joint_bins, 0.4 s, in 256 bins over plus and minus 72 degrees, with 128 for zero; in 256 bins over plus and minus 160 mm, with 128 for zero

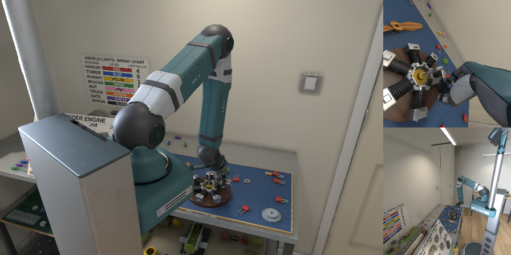R joints -5 60 130 -49 -23, 468 40 78, 10 -23 -97, 92 40 1, 11, tips 15 29 124, 17 65 125, 6 44 63. Torso joints 838. Base. Camera -278 -458 794, 66 59 -47, 66 -75 -1

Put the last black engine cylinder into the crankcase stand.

128 130 127 127 130 0 128 128 128 128 128 128 128 128 128 128 128 128 128
